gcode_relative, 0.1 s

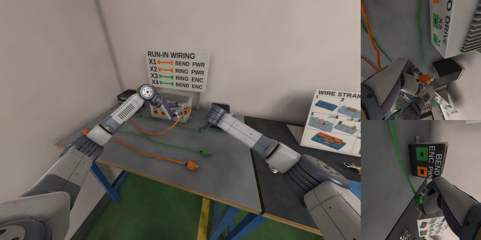R 681 -116 72, 8 -74 -67, 98 18 -9, 5, tips 15 32 124, 16 59 125, 7 45 63, -10 42 56, -22 42 51. L 670 153 161, 43 -90 -8, 4 -7 100, 7, tips 14 -32 124, 15 -64 125, 7 -45 63, -10 -43 56, -22 -42 51. Base. Head 16 36. Camera 134 24 497, 78 22 -59, 28 -96 0

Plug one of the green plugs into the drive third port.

T1 G91 G1 X-2.2 Y0.0 Z1.9 A-1.6 B2.1 C1.8 S0.0
T2 G91 G1 X0.0 Y0.0 Z0.0 A0.0 B0.0 C0.0 S0.0
